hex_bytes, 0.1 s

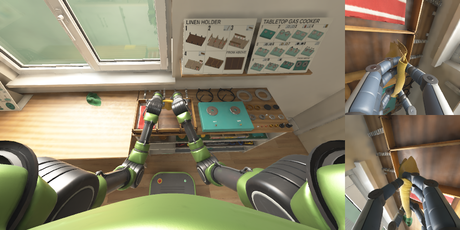R 15 679 543, -13 85 50, -5 50 -86, 0, tips 0 -4 146, 12 8 148, -12 9 147. L -77 679 542, 13 85 51, -7 -50 86, 0, tips 0 6 147, 12 -10 148, -12 -9 148. Base. Head 0 58. Camera 1651, 0 85 53, 100 0 0

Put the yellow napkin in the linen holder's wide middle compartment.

80A7B98817DD806803FFF80080080080080080080080080081B8528778267FB801FFF800800800800800800800800800800800800800800
